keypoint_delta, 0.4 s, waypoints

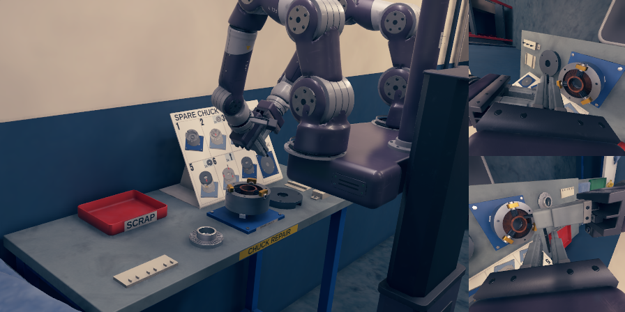R 79 395 1368, -47 71 -52, -48 -70 -53, 20. L 106 403 1334, 47 71 53, -47 71 -53, 4. Base. Camera 616, 2 30 95, 100 -7 0

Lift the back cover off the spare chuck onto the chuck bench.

R496505496500501500500501499 L500500500503497502498503498
